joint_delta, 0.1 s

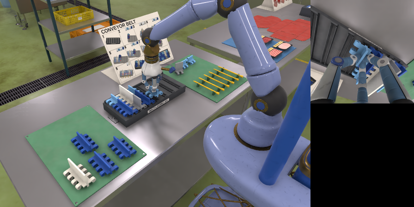R joints 1 30 18 99 -14 54 -67, 523 98 91, 0 -3 -100, 0 100 -3, 1, tips 0 -13 146, 6 4 145, -5 3 146. Torso joints 530. Base. Camera -137 717 725, 56 -54 -62, -69 -72 0

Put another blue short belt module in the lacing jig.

R500502500501499496500518t500521488i476485480m524485480 B500500500
